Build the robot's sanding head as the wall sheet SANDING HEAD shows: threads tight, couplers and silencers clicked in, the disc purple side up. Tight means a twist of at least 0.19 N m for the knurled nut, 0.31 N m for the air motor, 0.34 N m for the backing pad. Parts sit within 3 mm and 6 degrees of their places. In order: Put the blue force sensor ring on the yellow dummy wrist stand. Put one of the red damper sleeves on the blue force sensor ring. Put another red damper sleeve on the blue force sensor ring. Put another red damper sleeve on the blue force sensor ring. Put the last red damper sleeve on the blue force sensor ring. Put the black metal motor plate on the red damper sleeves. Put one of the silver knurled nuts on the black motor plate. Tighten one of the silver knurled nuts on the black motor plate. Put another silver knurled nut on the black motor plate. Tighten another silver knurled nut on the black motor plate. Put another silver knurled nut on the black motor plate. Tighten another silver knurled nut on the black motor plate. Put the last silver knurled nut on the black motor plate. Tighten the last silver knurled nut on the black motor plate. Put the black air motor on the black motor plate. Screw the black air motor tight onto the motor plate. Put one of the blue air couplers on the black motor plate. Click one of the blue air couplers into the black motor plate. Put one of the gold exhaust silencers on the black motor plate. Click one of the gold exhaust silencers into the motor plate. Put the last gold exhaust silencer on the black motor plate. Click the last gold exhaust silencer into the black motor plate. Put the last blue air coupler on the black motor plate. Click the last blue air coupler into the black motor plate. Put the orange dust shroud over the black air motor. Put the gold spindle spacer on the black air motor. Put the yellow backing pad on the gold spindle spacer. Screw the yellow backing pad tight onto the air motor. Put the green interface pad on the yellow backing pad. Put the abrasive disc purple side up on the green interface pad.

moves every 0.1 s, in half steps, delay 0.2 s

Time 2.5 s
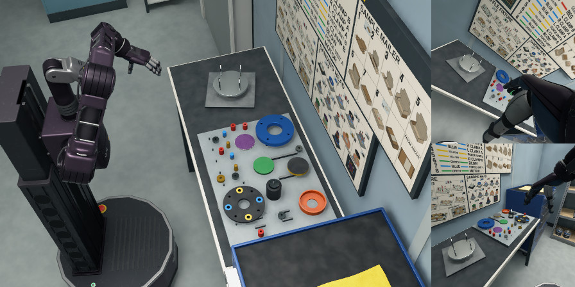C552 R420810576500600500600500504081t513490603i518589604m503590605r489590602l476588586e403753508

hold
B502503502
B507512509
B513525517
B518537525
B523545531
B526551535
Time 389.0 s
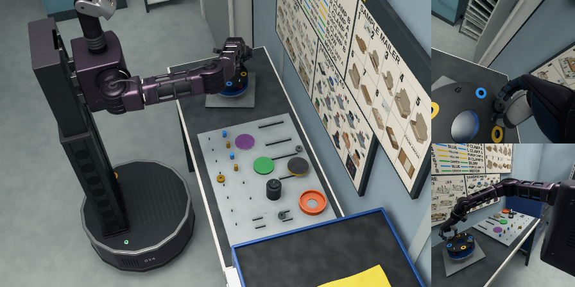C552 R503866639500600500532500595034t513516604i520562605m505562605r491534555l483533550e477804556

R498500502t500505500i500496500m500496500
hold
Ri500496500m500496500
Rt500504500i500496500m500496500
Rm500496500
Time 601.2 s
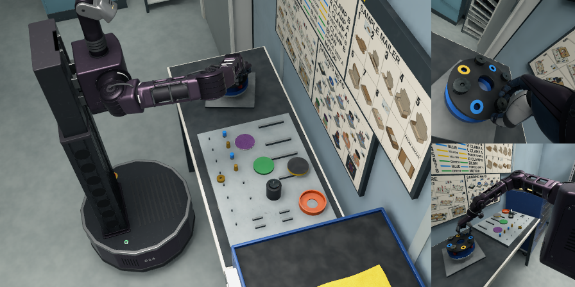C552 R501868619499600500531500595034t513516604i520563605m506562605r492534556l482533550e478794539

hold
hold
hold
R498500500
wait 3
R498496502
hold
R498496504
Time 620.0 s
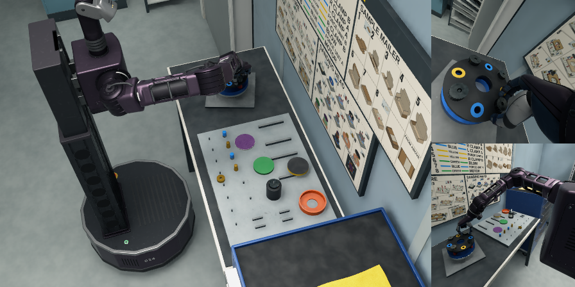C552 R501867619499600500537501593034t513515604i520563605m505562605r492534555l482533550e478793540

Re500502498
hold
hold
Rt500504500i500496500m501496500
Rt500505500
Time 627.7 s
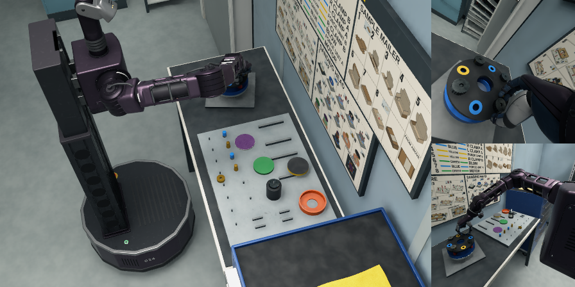C552 R501867619500600500532500595032t513517604i520561605m505562605r492534555l482533550e477792540

Rt500504500i500495500m500495500
Rt500504500i500495500m500495500
Rt500504500i500495500m500495500
R498500500500504500500t500504499i499498499m500498499e500504498
R496502500498518502500t501511497i499496499m500496498r500500498l500500499e500498500
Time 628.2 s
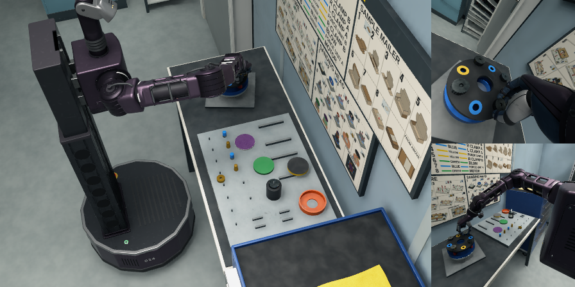C552 R501867619500600500532500595020t513522605i520555606m505555606r492534555l482533550e477792540

R496504500498536502500t501517494i499493497m500493496l500500498e500502500
R496502502498556500500i499491497m500491496r500500497e504518498
R498502502500572498500t502516495i498490497m500490496l501500498e504528502
R500500502502580498500t504516496i498491498r499500498l501501498
R500500502500582498500r499500498
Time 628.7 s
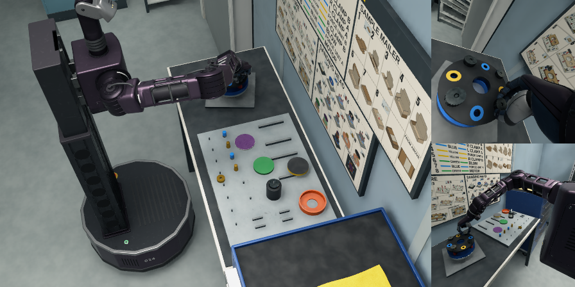C552 R501868619499600499563501577018t511524604i520554605m505555605r492534552l482533548e478795540

R500500500500580500500t504516495m500491497r500500498l500500498
R498500500500580500500e495498556
R498500500500580500500t502518494r500500498l500500498e493494564
R498500502498580500500e488486573
R498502502498578500500e479474581
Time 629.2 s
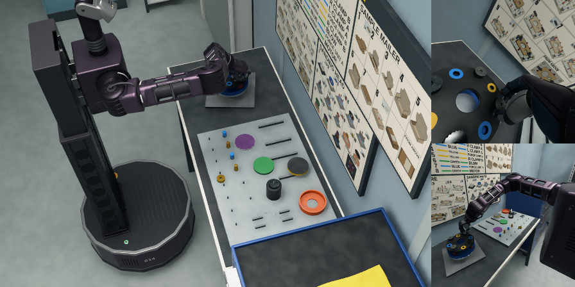C552 R501867619499600501597500525018t513524604i520554605m505554605r492534550l482533545e478797548

R498500500498580500500r500501498l500501499e471468586
R498500500500580500500e471480578
R500500500500580500500e468488576
R498502498498578500500e461486581
R498500498498574500500e455486579
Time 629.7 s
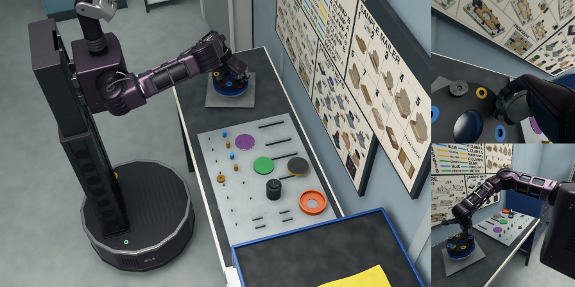C552 R501867619499600501586501450018t513524604i520554605m505554605r492535547l482535543e471791571

R498500498500560500500t503518494m499493497r500501499l500501499e461492565
R498500500500542498500e470500546
R498500498500522500500e484502525
hold
hold
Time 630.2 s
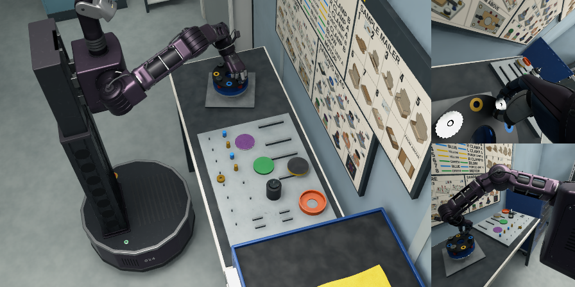C552 R500867619500600501555500417017t513524604i520554605m504553604r492536547l482536542e463789585

hold
Rt501512497i499494498m500496499
Rt500503500i500499500m500499500
Rt500499500i500502500m500501500
Rt500497500i500504500m500504500
R498500500t500494500i500508500m500507500r500500501l500500501
Rt500494499i500507500m500507500l500499503
Rt499496500r500499504l501498505
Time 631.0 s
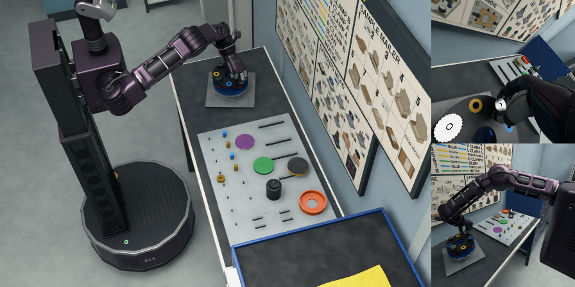C552 R501868619500600500555501416026t513519605i520558605m504557605r492536547l482536543e463789586

Rt499499500m501502500l500499503
R498498500500494500500r500499506l501498503
R498498500500478500500l501499503e511494483
R498498500500458500500r500499504e523494464
R500500500500436500500r500500502e535496441
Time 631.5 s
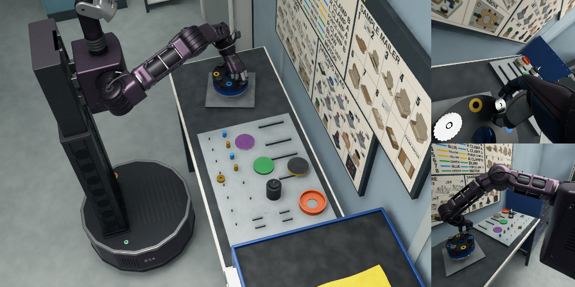C552 R500867619499600500560501420034t512516605i520563605m505562605r492534553l482533548e464789584

R500500500500418500500m500501501l500500501e542504423
R498498502502412498500e541504417
R498498502502410498500e530494422
R496498502502410500500e526496424
R496500502500410500500e529520412
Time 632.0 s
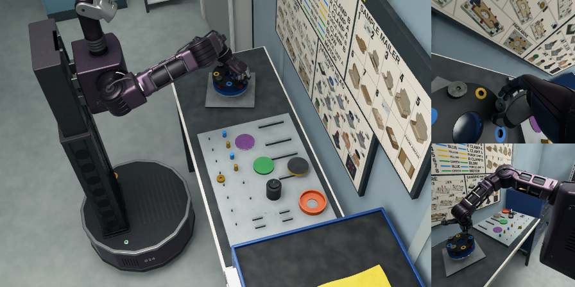C552 R501867619500600500597500476035t512516605i520563605m505563606r492534555l482533550e472788567

R496500500500410500500e530544400
R500500498500410500500e520534409
R500500498500408500500e510512429
R498500502502410500500e502494448
R498500502500414502500
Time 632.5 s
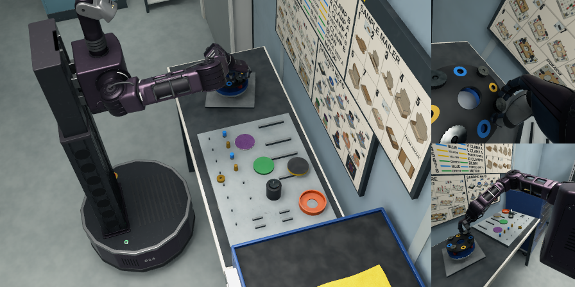C552 R501867619500600499585501553035t512516605i520563605m505563606r492534555l482533550e478793546

R498502500500418502500
R502498500502432500500e499492490
R502496502504450500500e503520482
R500498502502472500500e505526484
Re503516492
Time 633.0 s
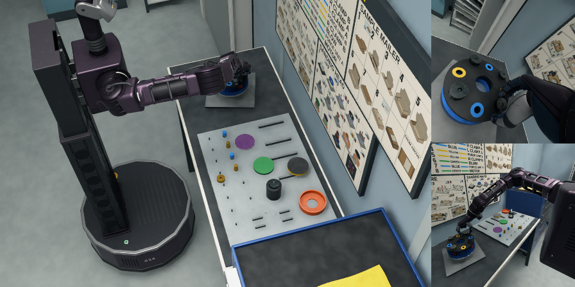C552 R501867619500600500536500593035t512516605i520563605m505563606r492534555l482533550e477792540

hold
hold
hold
R500500502
R500502502t500505500i500495500m500494500
hold
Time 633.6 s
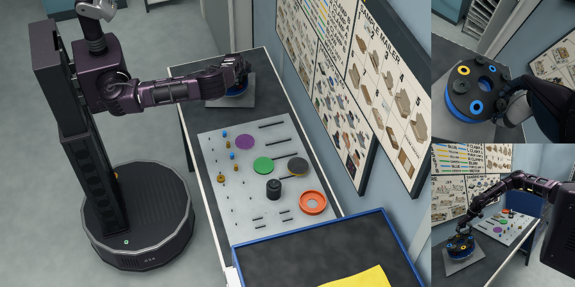C552 R501868619499600500532500595035t512516605i520563605m505563606r492534555l482533550e478794539

Rt500505500i500494500m500494500
Rt500504500i500494500m500494500
Rt500504500i500494500m500494500
Rt500502500i499498500m500496499
Rt501510497i499495498m500495497r500500499l500500499
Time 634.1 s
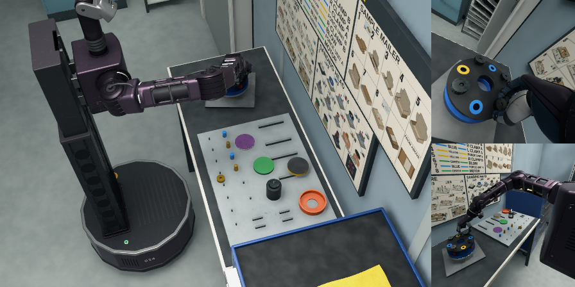C552 R501868619499600500532500595021t512522605i521555606m505555606r492534555l482533550e478794540

Rt502520493i498491496m499491495r500500497l500500498
Rt503527490i498487495m499487494
Rt503525490r500500498l501500498
R498498502i498486496r500500498l501500498
Rr500500498
Rr499500498l500500498
hold
Rt504525490r500500498l500500498
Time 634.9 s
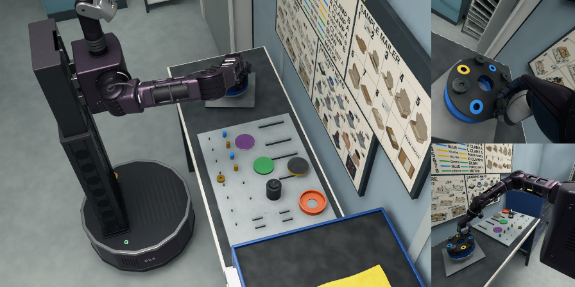C552 R501868619499600500532500595017t512524604i521554605m505553605r492534551l483533546e478794540

hold
hold
R498498504r500501498l500501499
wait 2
R498500502498516500500
R496500502498534500500e497484510
R496500502498554500500e500502504
